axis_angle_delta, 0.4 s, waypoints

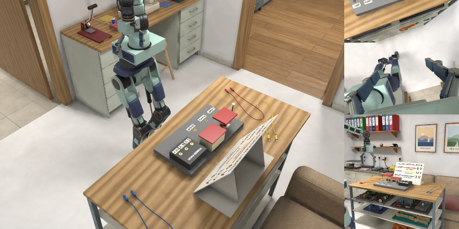R 237 -250 344, 0 0 -100, 0 -100 0, 138. Base. Camera 1347 -1207 1201, -49 57 -66, 75 66 1

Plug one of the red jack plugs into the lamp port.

position: 0.1 0.0 0.0; rotation: -0.59 0.81 0.04 0.1
base: 7.2 6.4 1.4
